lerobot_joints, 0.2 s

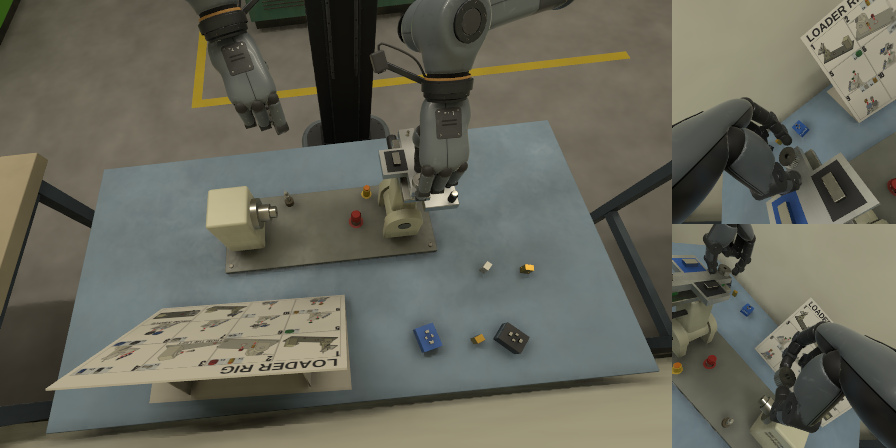R joints -35 137 34 116 -79 32 -142, 496 -171 320, 0 0 -100, 97 26 0, 10, tips 17 28 108, 25 63 109, 6 45 64, -14 43 56. L joints 63 51 -63 111 44 -79 72, 614 68 278, 0 -1 -100, -100 2 0, 21, tips 17 -21 123, 26 -72 125, 6 -44 75, -13 -40 67. Torso joints 685. Base. Camera 881 -76 752, -40 -1 -92, 10 99 -5
{"right_j1.pos": -34.9, "right_j2.pos": 137.2, "right_j3.pos": 34.4, "right_j4.pos": 115.9, "right_j5.pos": -79.4, "right_j6.pos": 32.3, "right_j7.pos": -142.4, "right_grip.pos": 10, "right_thumb_x.pos": 17.3, "right_thumb_y.pos": 27.8, "right_thumb_z.pos": 107.7, "right_index_x.pos": 25.4, "right_index_y.pos": 62.7, "right_index_z.pos": 108.7, "right_middle_x.pos": 5.6, "right_middle_y.pos": 45.1, "right_middle_z.pos": 63.9, "right_ring_x.pos": -13.6, "right_ring_y.pos": 43.2, "right_ring_z.pos": 56.0, "left_j1.pos": 63.1, "left_j2.pos": 50.8, "left_j3.pos": -62.7, "left_j4.pos": 111.4, "left_j5.pos": 43.9, "left_j6.pos": -79.1, "left_j7.pos": 72.2, "left_grip.pos": 21, "left_thumb_x.pos": 16.8, "left_thumb_y.pos": -21.0, "left_thumb_z.pos": 123.4, "left_index_x.pos": 25.8, "left_index_y.pos": -72.1, "left_index_z.pos": 124.9, "left_middle_x.pos": 5.6, "left_middle_y.pos": -44.1, "left_middle_z.pos": 74.6, "left_ring_x.pos": -13.1, "left_ring_y.pos": -40.1, "left_ring_z.pos": 66.5, "t1.pos": 685.1, "forward.pos": 0.0, "left.pos": 0.0, "turn_left.pos": 0.0}

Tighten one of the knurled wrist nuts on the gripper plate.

{"right_j1.pos": -34.9, "right_j2.pos": 137.2, "right_j3.pos": 34.4, "right_j4.pos": 115.9, "right_j5.pos": -79.4, "right_j6.pos": 32.3, "right_j7.pos": -142.3, "right_grip.pos": 0, "right_thumb_x.pos": 18.2, "right_thumb_y.pos": 31.9, "right_thumb_z.pos": 106.3, "right_index_x.pos": 25.4, "right_index_y.pos": 57.2, "right_index_z.pos": 106.3, "right_middle_x.pos": 5.6, "right_middle_y.pos": 45.1, "right_middle_z.pos": 63.9, "right_ring_x.pos": -13.4, "right_ring_y.pos": 42.8, "right_ring_z.pos": 56.4, "left_j1.pos": 64.9, "left_j2.pos": 44.2, "left_j3.pos": -63.7, "left_j4.pos": 108.1, "left_j5.pos": 39.9, "left_j6.pos": -94.1, "left_j7.pos": 89.9, "left_grip.pos": 22, "left_thumb_x.pos": 16.4, "left_thumb_y.pos": -20.3, "left_thumb_z.pos": 123.9, "left_index_x.pos": 25.3, "left_index_y.pos": -72.2, "left_index_z.pos": 124.8, "left_middle_x.pos": 5.6, "left_middle_y.pos": -44.0, "left_middle_z.pos": 74.1, "left_ring_x.pos": -13.3, "left_ring_y.pos": -40.2, "left_ring_z.pos": 65.9, "t1.pos": 685.2, "forward.pos": 0.0, "left.pos": 0.0, "turn_left.pos": 0.0}
